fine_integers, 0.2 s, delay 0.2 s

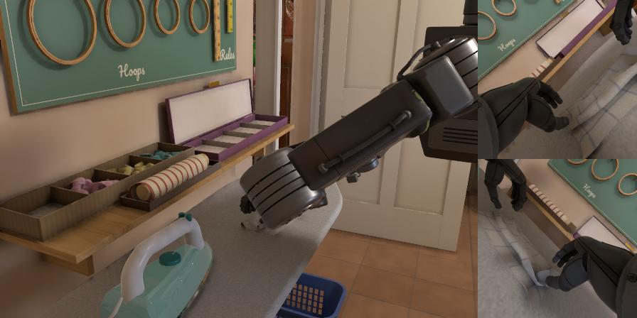R 437 -117 920, 44 14 -89, 85 28 46, 26, tips 12 20 105, 18 59 106, 3 59 106, -11 59 102, -24 61 92. L 470 73 922, 44 -14 -89, -85 27 -46, 26, tips 12 -20 105, 18 -58 106, 3 -58 106, -11 -59 102, -23 -61 92. Base. Camera 37 911 1366, 48 -82 -30, -87 -50 0
43695,-11703,91985,16502,22739,5487,2630,1205,1989,10455,1761,5884,10561,314,5872,10565,-1079,5907,10242,-2360,6084,9201,47013,7278,92232,-16534,22716,-5525,2572,1207,-2008,10457,1778,-5837,10555,327,-5843,10578,-1090,-5904,10222,-2300,-6088,9164,0,0,0

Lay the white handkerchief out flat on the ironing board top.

43636,-13610,94718,16318,23810,4588,3002,1211,1793,10456,1759,6077,10559,315,6109,10562,-1077,6144,10241,-2358,6294,9201,46828,8627,94968,-16944,23276,-4553,2939,1213,-1820,10461,1777,-6041,10554,328,-6070,10577,-1089,-6108,10221,-2305,-6197,9164,0,0,0
